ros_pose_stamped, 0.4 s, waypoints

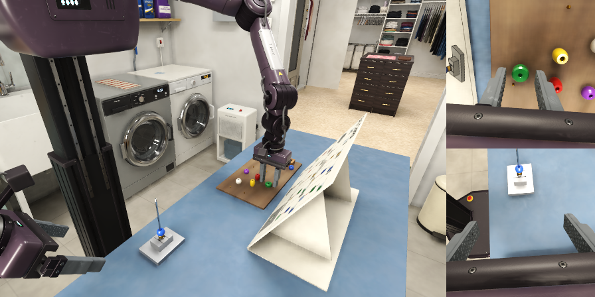R 326 -223 162, 0 67 -74, 100 0 0, 110. L 429 327 30, 0 0 -100, -100 0 0, 37. Base. Camera 704 -319 510, -52 72 -47, 81 58 0
right_pose: {position: {x: 0.3262, y: -0.2233, z: 0.1617}, orientation: {x: -0.658, y: -0.661, z: -0.254, w: 0.255}}
right_gripper: {position: 0.1100}
left_pose: {position: {x: 0.4292, y: 0.3266, z: 0.0295}, orientation: {x: 0.707, y: -0.707, z: -0.002, w: 0.001}}
left_gripper: {position: 0.0369}
base: {forward: 0.0000, left: 0.0000, turn_left: 0.000}

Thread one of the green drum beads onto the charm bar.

right_pose: {position: {x: 0.3264, y: -0.2236, z: 0.1616}, orientation: {x: -0.658, y: -0.661, z: -0.254, w: 0.255}}
left_pose: {position: {x: 0.4298, y: 0.3265, z: 0.0228}, orientation: {x: 0.707, y: -0.707, z: -0.001, w: 0.002}}
left_gripper: {position: 0.0339}
base: {forward: -0.0003, left: 0.0001, turn_left: 0.000}
